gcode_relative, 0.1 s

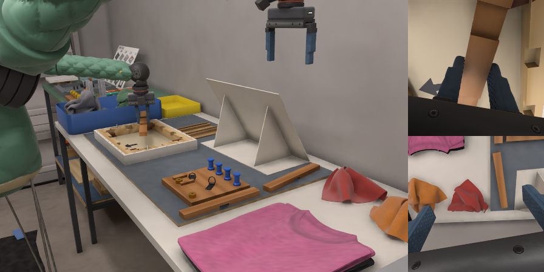R 704 -458 409, 0 0 -100, 0 100 0, 110. L 745 353 87, 0 0 -100, 85 -53 0, 30. Base. Camera -107 -1094 530, 60 74 -30, 76 -64 -4

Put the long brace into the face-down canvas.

T2 G91 G1 X-10.9 Y-14.0 Z-1.5 A-0.1 B-0.2 C6.0 S0.0
